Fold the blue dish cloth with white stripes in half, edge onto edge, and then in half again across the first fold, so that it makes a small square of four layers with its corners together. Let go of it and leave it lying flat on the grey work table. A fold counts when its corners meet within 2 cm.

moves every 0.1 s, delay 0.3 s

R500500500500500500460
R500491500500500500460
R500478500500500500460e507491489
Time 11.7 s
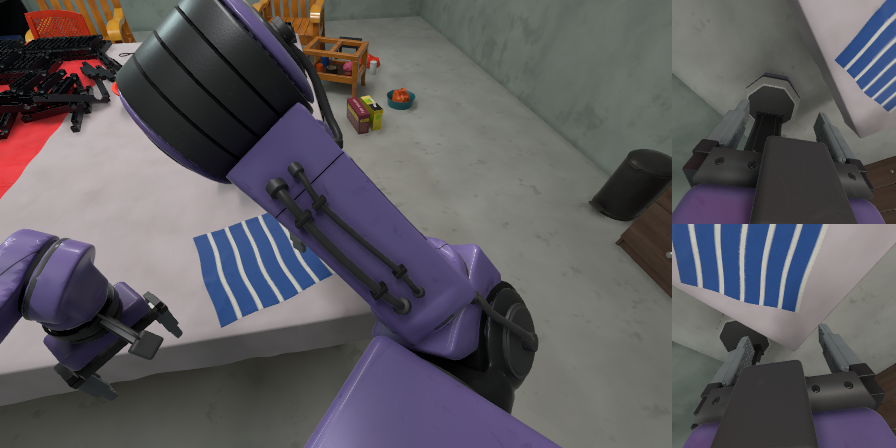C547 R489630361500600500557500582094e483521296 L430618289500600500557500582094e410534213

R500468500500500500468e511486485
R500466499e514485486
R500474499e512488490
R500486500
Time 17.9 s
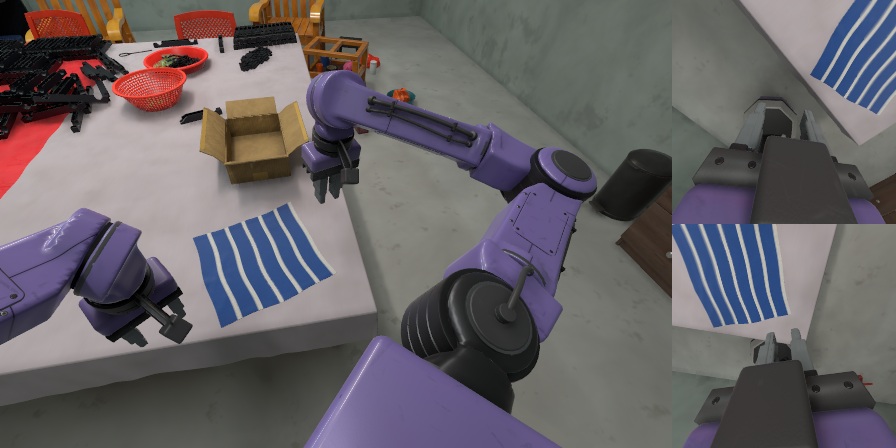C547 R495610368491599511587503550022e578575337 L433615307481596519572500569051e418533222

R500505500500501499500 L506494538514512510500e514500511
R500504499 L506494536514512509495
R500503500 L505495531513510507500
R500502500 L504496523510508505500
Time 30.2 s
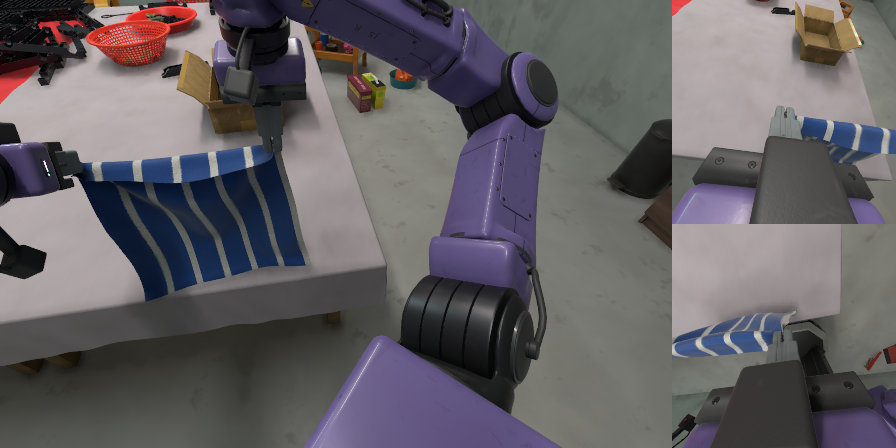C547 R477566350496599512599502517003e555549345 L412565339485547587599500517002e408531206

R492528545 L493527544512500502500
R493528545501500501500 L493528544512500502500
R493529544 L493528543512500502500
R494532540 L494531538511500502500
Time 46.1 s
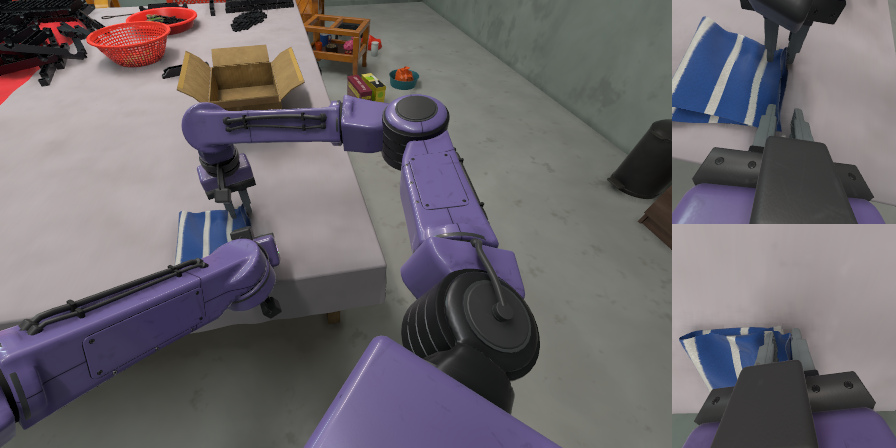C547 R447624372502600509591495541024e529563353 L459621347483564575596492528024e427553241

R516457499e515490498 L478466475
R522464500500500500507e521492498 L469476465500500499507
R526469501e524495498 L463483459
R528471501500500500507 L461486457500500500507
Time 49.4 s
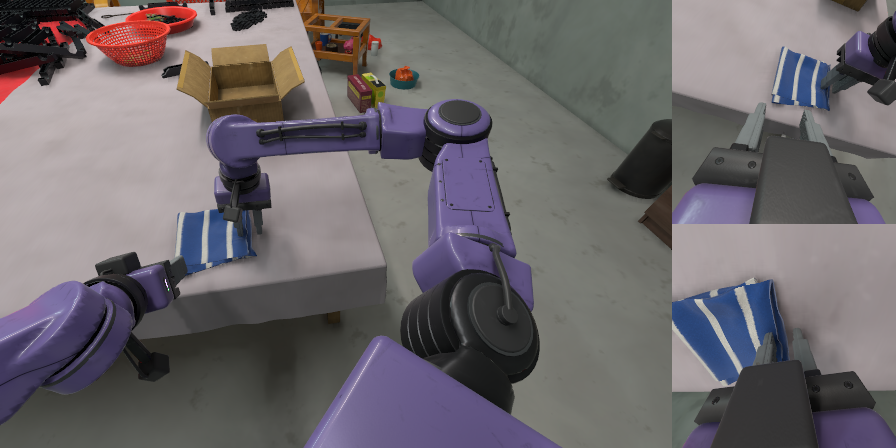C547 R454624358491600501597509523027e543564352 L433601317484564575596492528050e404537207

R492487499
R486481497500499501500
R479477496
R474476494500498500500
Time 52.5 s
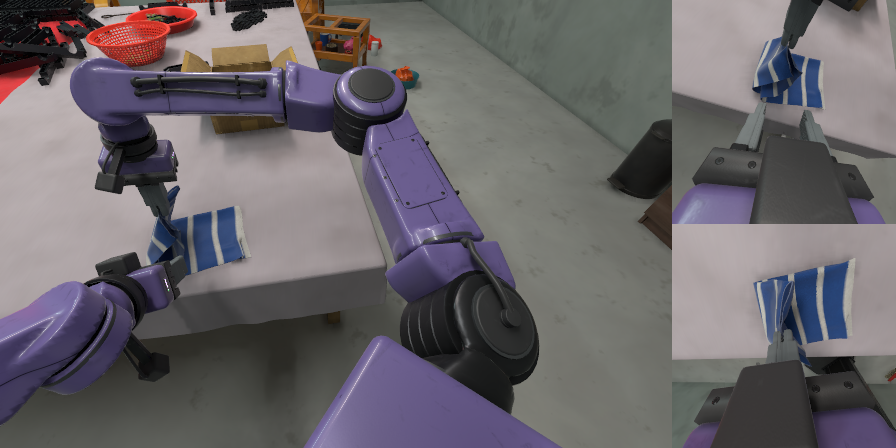C547 R425603350490599501596509526002e516554349 L433601317484564575596492528050e404537207

R530524507
R526524507
R524523506
R520521505e519513502
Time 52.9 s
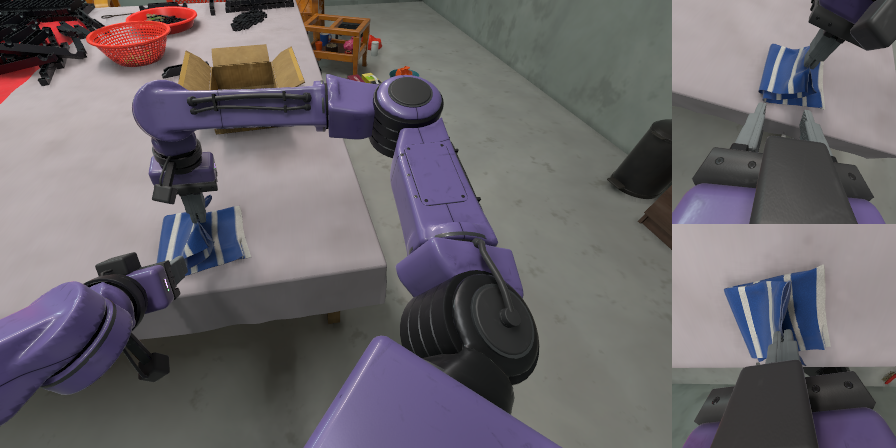C547 R437611354490600501596509526002e528558352 L433601317484564575596492528050e404538207

R516518504e515511501
R511514503e510510501
R508510502e508505500
R504505501e505502500
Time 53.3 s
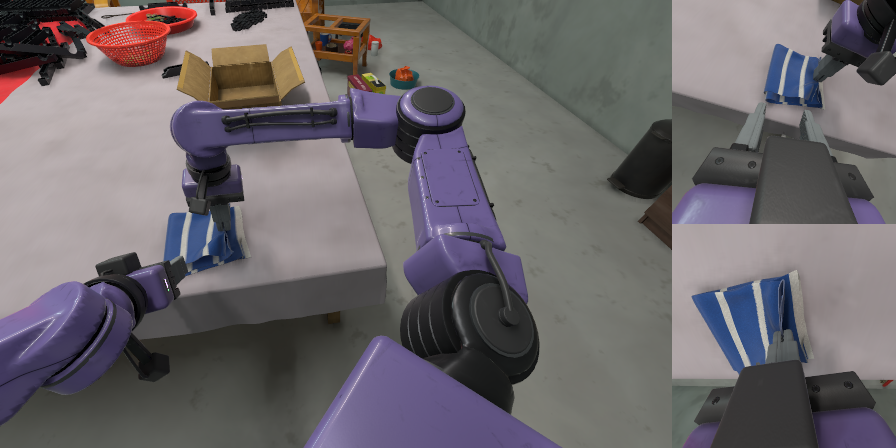C547 R446619356490600501596509526002e535562352 L433601317484564575596492528050e404538207

hold
hold
R500500500
hold
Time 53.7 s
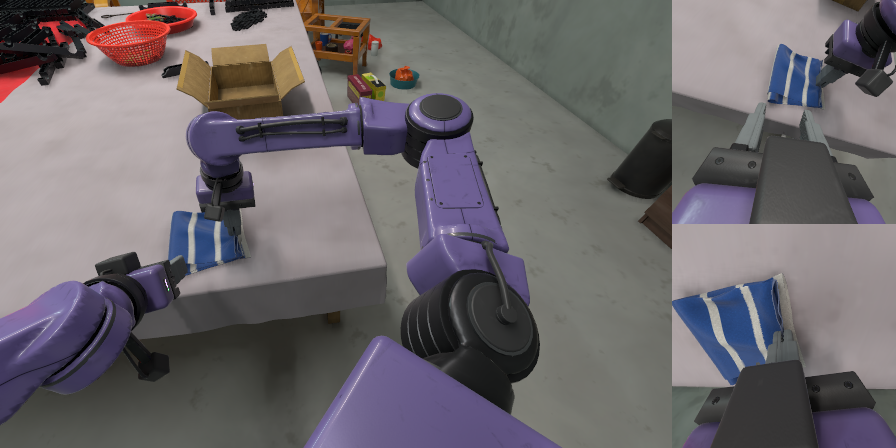C547 R448622357490600501596509526002e537563352 L433601317484564575596492528050e404537207

hold
R502500500
R504500501
R505500501
R505500501
R505500501
R504500501500500500522
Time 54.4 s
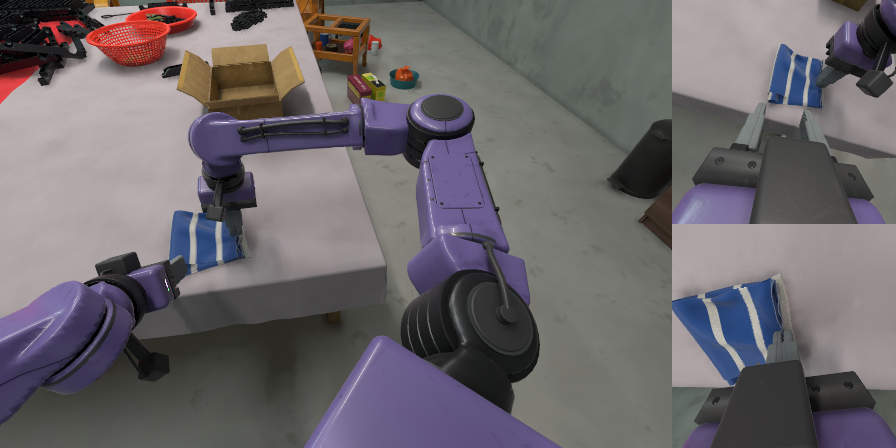C547 R449623357490600501596509526002e538563352 L433601317484564575596492528050e404537207

R502499501
R501497500500500500503
R500491500
R500485498500500500496
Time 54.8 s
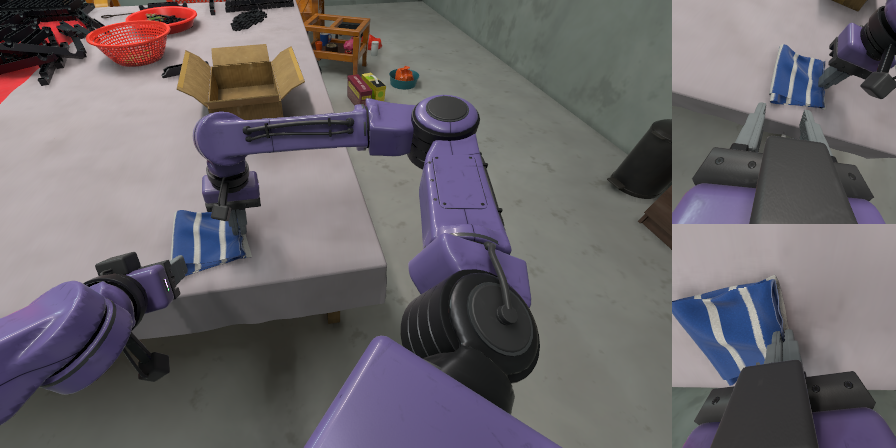C547 R451623357490600501596509526025e540563352 L433601317484564575596492528050e404537207

R500482490501500499500
R500483481501501498495
R500489470502502497500
R501495466502502497500
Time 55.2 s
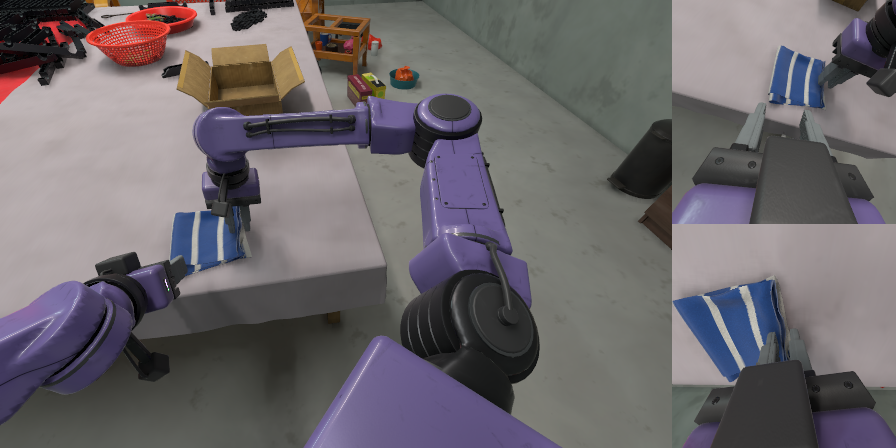C547 R451619357490600501596509526019e540562352 L433601317484564575596492528050e404537207

R501499469502502497500e492496500
R500500477
R500501487500501498500
R500501494500501499497
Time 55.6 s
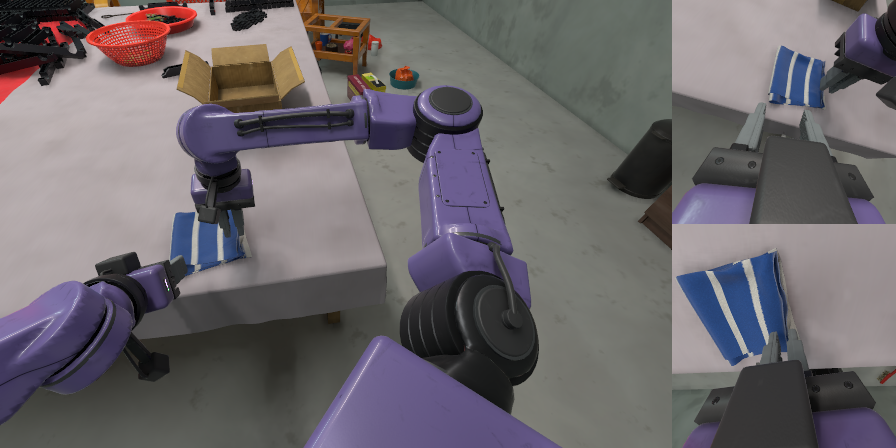C547 R451616346494600504597505524014e538559352 L433601318484564575596492528050e404537207

hold
R500500499500500500500
hold
hold
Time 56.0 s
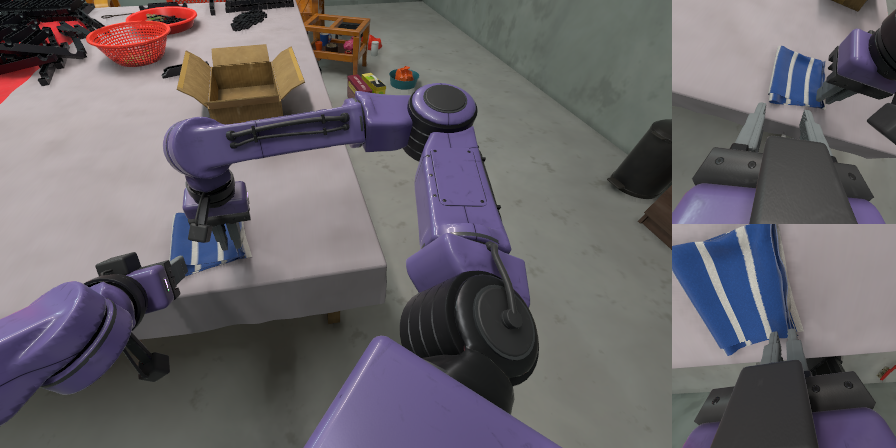C547 R451616342495600505597503523011e536559352 L433601317484564575596492528050e404538207

hold
R503503499
R505507498499500500504
R505511497
R504513498
R502512499
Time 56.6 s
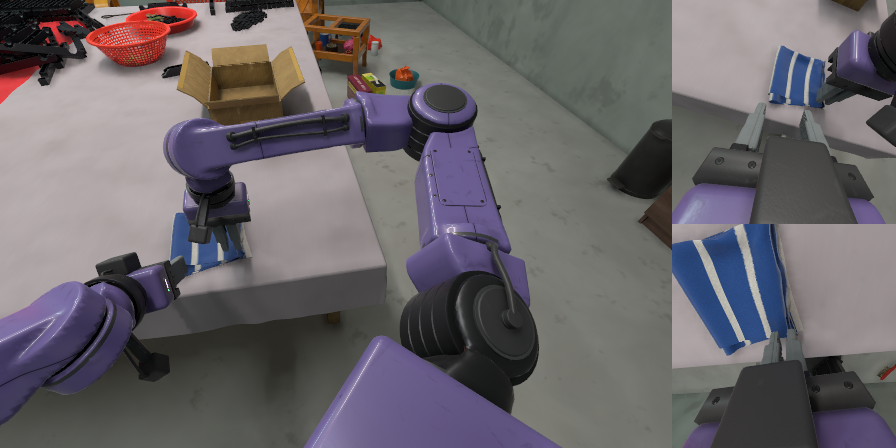C547 R452617342495600504597503523012e537559352 L433601317484564575596492528050e404538207

R501509500
R500505499
R500502500
hold
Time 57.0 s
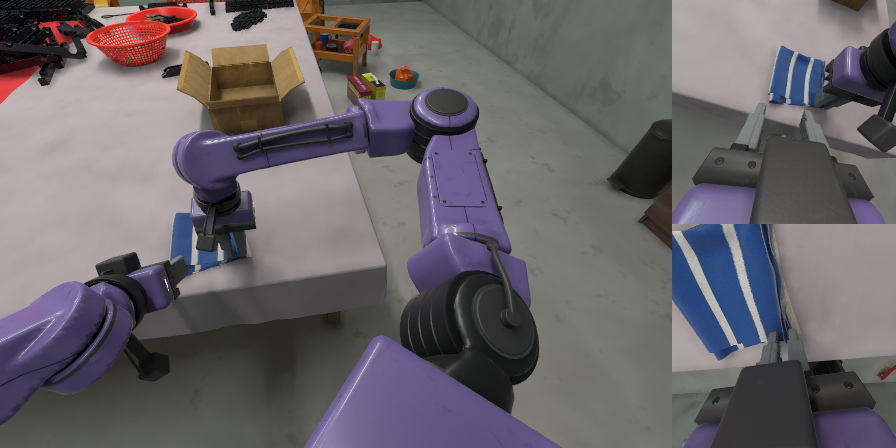C547 R453622341495600504597504523015e538561352 L433601317484564575596492528050e404538207

R500500500500500500485
hold
hold
hold
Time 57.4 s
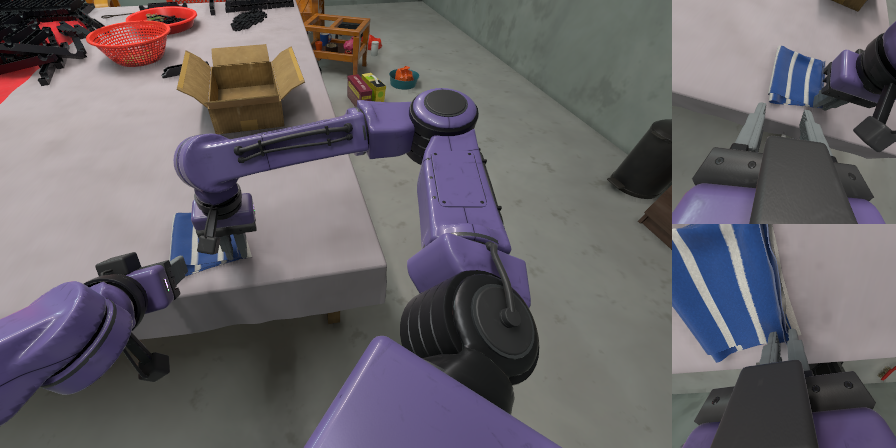C547 R453622342495600504597504523015e538561352 L433601317484564575596492528050e404538207

hold
R502499500
R504499501
R506499502
R506499502
R506499502
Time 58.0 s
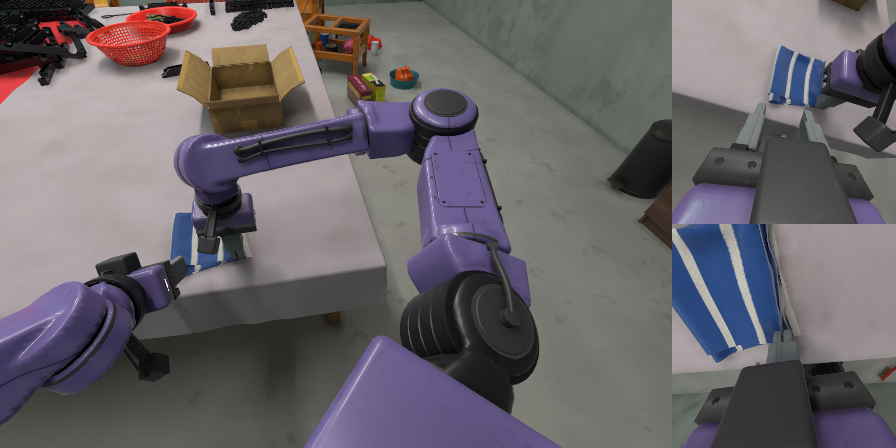C547 R453622342495600504597504523002e538561352 L433601317484564575596492528050e404538207

R505499502
R504499501
hold
hold
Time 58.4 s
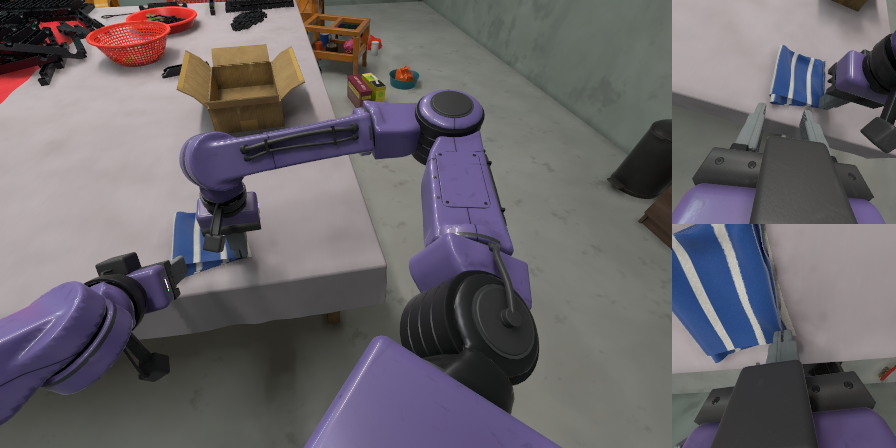C547 R455621342495600504597504523002e541561352 L433601317484564575596492528050e404538207

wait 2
R500502501499499501500
R501504501499498501511
R501503501499498501500
R501499500499499501500
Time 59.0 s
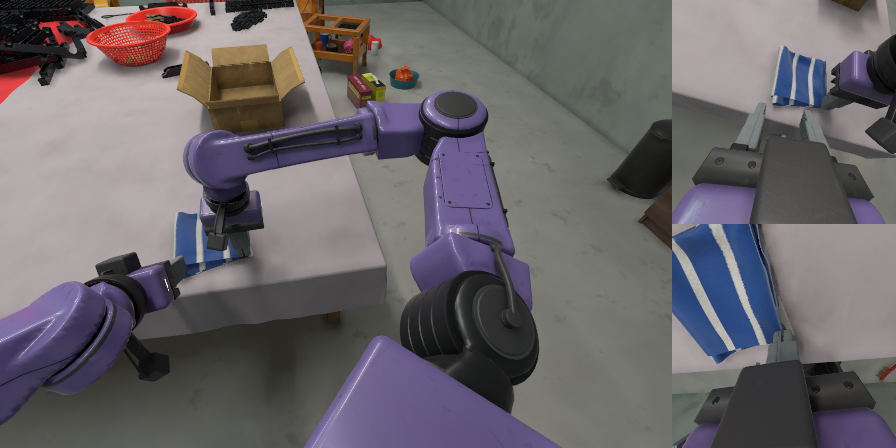C547 R456621342495600504597504523002e541562352 L433601317484564575596492528050e404538207

R498491500499499502500
R495486499499500504500
R488488498
R483495496
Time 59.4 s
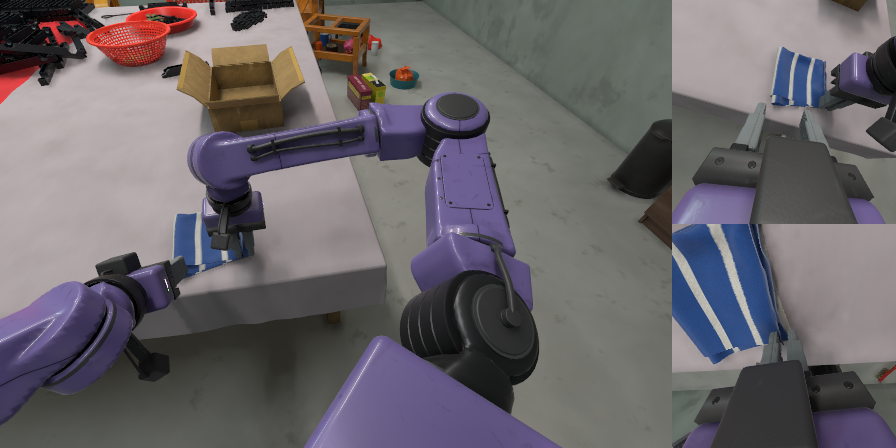C547 R456622343494600502597505525013e543562352 L433601317484564575596492528050e404538207

R485503496
R491508498
R501508501e501507501
R507506503
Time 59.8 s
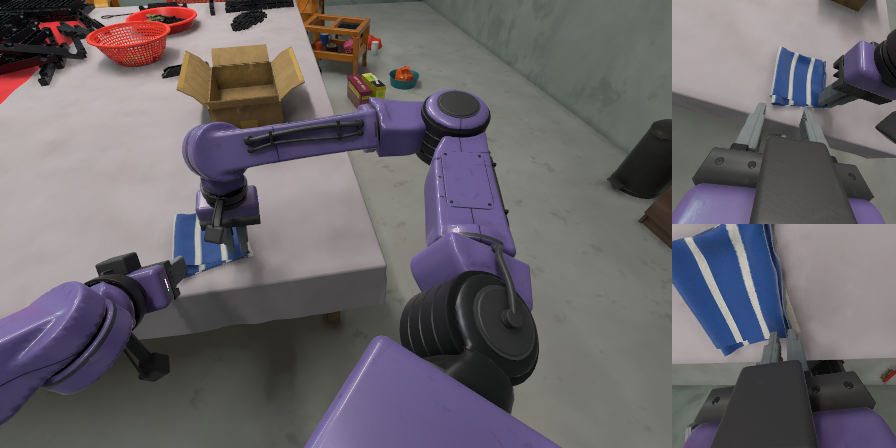C547 R452619342491600502597509524013e539560352 L433601317484564575596492528050e404538207

R510505504
R510506504
R508506502
R506506502
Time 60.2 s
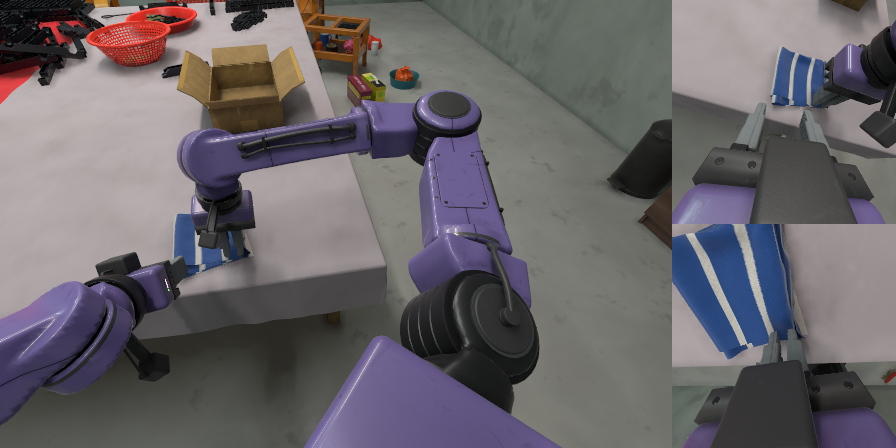C547 R452621342491600501597509524013e541563352 L433601317484564575596492528050e404538207

R503505501
hold
R500502500
hold
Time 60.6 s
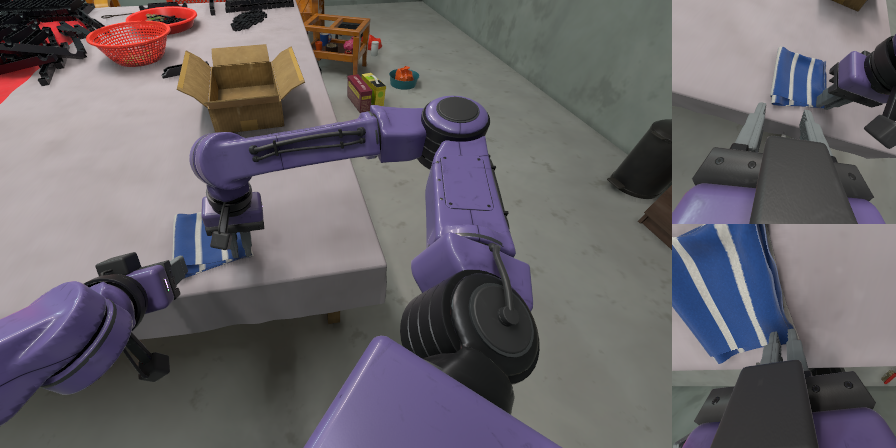C547 R455623343491600502597509524013e543564352 L433601317484564575596492528050e404538207

hold
hold
R500492500500500500495
R501483501500500500503
R503471504500499500500
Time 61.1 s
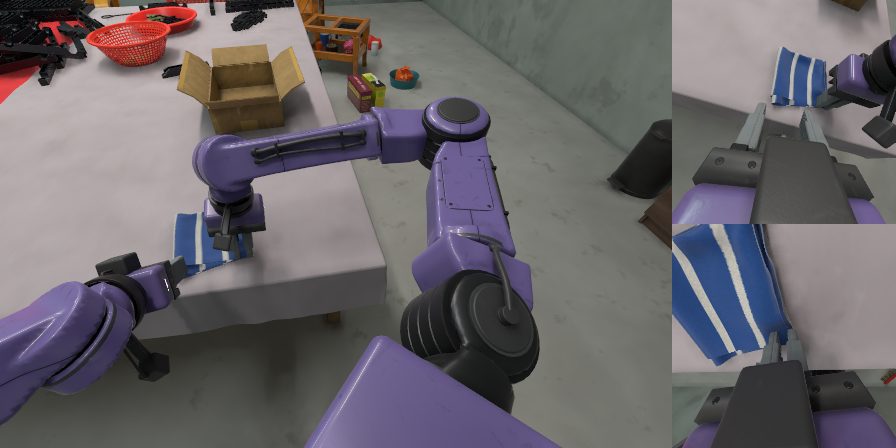C547 R455624343491600501597509524013e543564352 L433601317484564575596492528050e404538207

R507464511501498499516
R514463522502497497500
R521465532503496496510
R525468538503496496500
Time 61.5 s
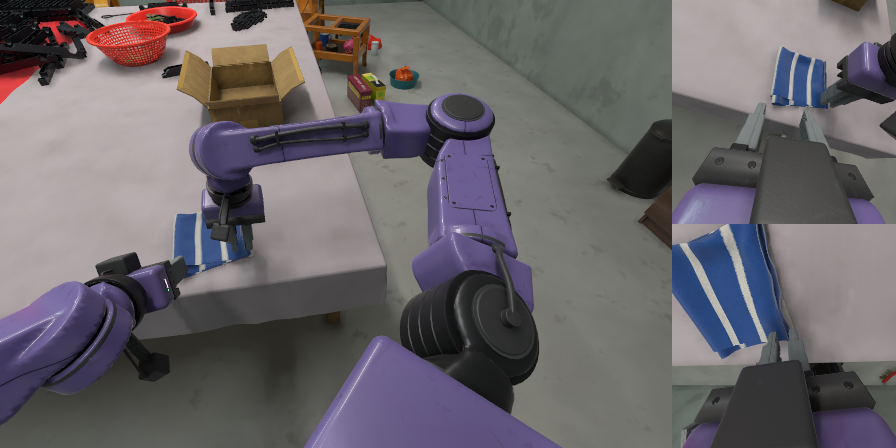C547 R456616345491600502596508525026e544562351 L433601318484564575596492528050e404538207

R526470539503496496504
R522475534503496496500
R516481525502497496500e505502499
R509489514e501502500
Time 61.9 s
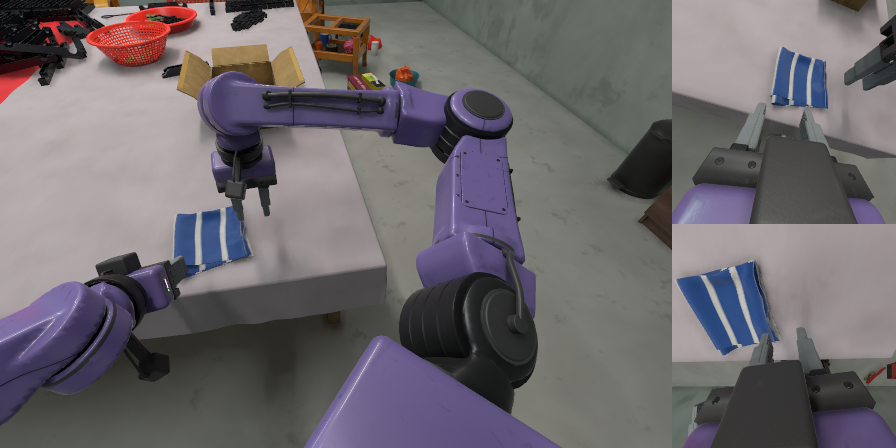C547 R463604357495600505595504530040e549560350 L433601317484564575596492528050e404538207

hold
hold
hold
R500500500
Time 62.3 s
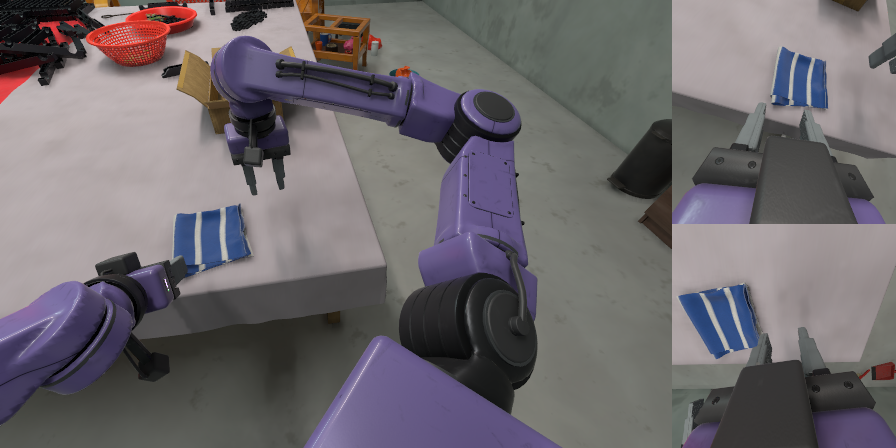C547 R468599363498600506594500533040e551560350 L433601317484564575596492528050e404537207

hold
hold
hold
hold
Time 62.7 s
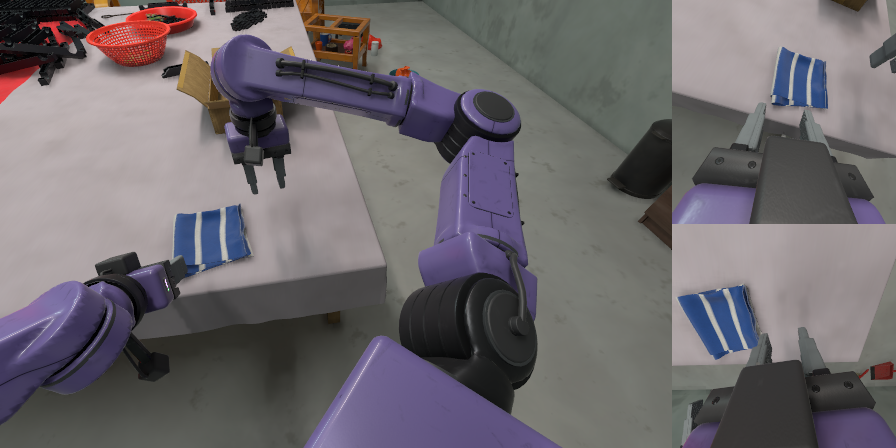C547 R468599364498600506594500533040e551560350 L433601317484564575596492528050e404537207

hold
hold
hold
hold
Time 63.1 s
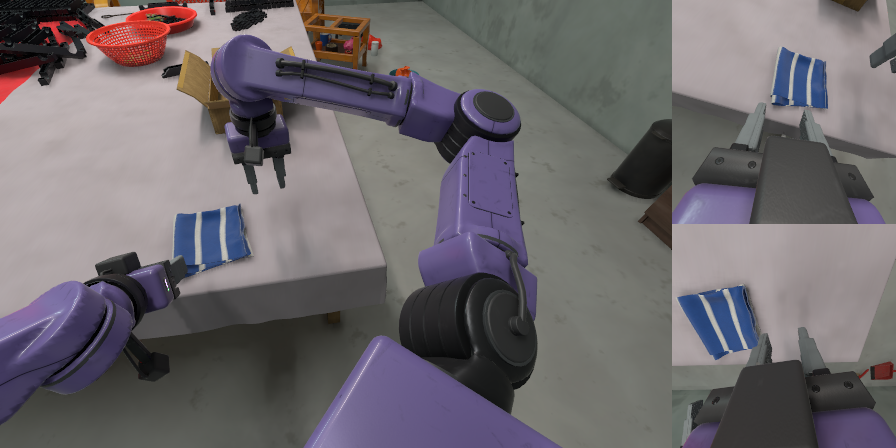C547 R468599364498600506594500533040e551560350 L433601317484564575596492528050e404537207

done
